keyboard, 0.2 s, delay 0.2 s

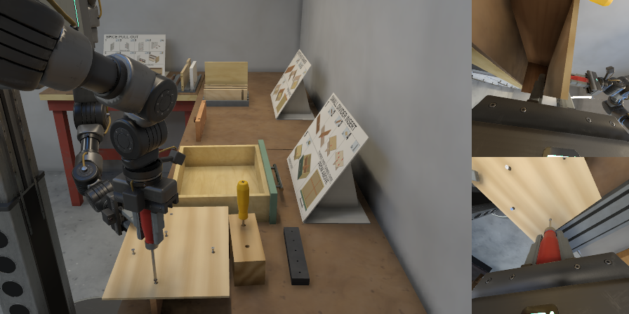R -165 457 627, 0 100 0, 92 0 -40, 27. L -246 581 827, 67 0 -75, 0 -100 0, 22. Base. Camera 1469, 0 42 91, 100 0 0

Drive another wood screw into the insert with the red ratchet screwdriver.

R> f2 q26 x27
